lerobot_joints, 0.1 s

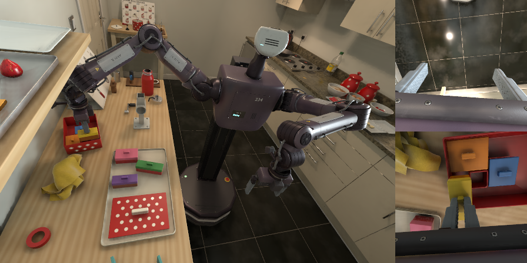R joints 6 129 -56 79 -48 47 -41, 219 -723 117, 0 1 -100, -90 -43 0, 9. L joints 115 14 -104 88 -84 24 162, 487 27 144, 0 0 -100, 0 100 0, 110. Torso joints 700. Base. Camera 855 -338 739, -74 13 -66, 2 99 17
{"right_j1.pos": 5.7, "right_j2.pos": 129.0, "right_j3.pos": -56.1, "right_j4.pos": 79.4, "right_j5.pos": -48.3, "right_j6.pos": 46.7, "right_j7.pos": -40.6, "right_grip.pos": 8, "left_j1.pos": 115.2, "left_j2.pos": 14.4, "left_j3.pos": -103.6, "left_j4.pos": 88.5, "left_j5.pos": -83.7, "left_j6.pos": 24.4, "left_j7.pos": 162.5, "left_grip.pos": 100, "t1.pos": 700.0, "forward.pos": 0.0, "left.pos": 0.0, "turn_left.pos": 0.0}

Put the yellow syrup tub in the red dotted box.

{"right_j1.pos": 6.0, "right_j2.pos": 127.6, "right_j3.pos": -56.6, "right_j4.pos": 79.6, "right_j5.pos": -47.6, "right_j6.pos": 45.2, "right_j7.pos": -40.1, "right_grip.pos": 0, "left_j1.pos": 115.2, "left_j2.pos": 14.5, "left_j3.pos": -103.6, "left_j4.pos": 88.5, "left_j5.pos": -83.7, "left_j6.pos": 24.4, "left_j7.pos": 162.5, "left_grip.pos": 100, "t1.pos": 700.0, "forward.pos": -0.1, "left.pos": 0.0, "turn_left.pos": 0.0}
